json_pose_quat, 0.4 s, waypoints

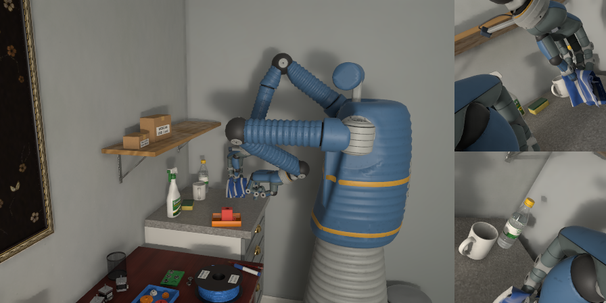R 642 -291 1029, 5 -6 -100, 59 -81 8, 0, tips 28 66 196, 37 90 199, 7 85 197, -22 85 194. L 472 -77 1002, 37 -19 -91, -91 12 -40, 0, tips 36 -69 129, 32 -76 198, 11 -70 120, -18 -65 107. Camera 128 1709 1637, 26 -94 -21, -96 -27 0
{"right": {"position": [0.642, -0.291, 1.029], "rotation": [0.038, 0.950, 0.309, 0.014], "gripper": 0.000, "thumb": [0.028, 0.066, 0.196], "index": [0.037, 0.090, 0.199], "middle": [0.007, 0.085, 0.197], "ring": [-0.022, 0.085, 0.194]}, "left": {"position": [0.472, -0.077, 1.002], "rotation": [0.083, -0.632, 0.744, -0.198], "gripper": 0.000, "thumb": [0.036, -0.069, 0.129], "index": [0.032, -0.076, 0.198], "middle": [0.011, -0.070, 0.120], "ring": [-0.018, -0.065, 0.107]}}

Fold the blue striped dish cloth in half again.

{"right": {"position": [0.632, -0.296, 1.029], "rotation": [0.049, 0.920, 0.389, 0.020], "thumb": [0.030, 0.083, 0.189], "index": [0.036, 0.076, 0.194], "middle": [0.008, 0.083, 0.197]}, "left": {"thumb": [0.037, -0.070, 0.128], "index": [0.031, -0.077, 0.198], "middle": [0.010, -0.070, 0.119], "ring": [-0.019, -0.064, 0.107]}}
